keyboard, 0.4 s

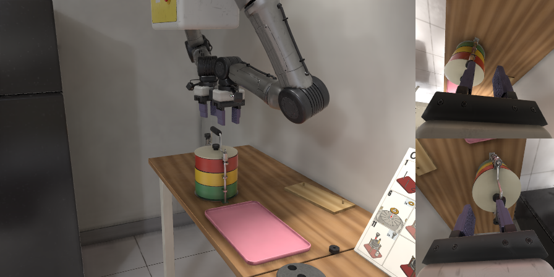R 66 293 1250, 0 100 0, -91 0 -42, 42. L 2 301 1402, 2 100 -3, 84 0 55, 36. Base. Camera 562, 0 27 96, 100 1 0

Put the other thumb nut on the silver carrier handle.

R> d52 f23 s75 q2 L> a4 f12 s42 i1 q8 j1
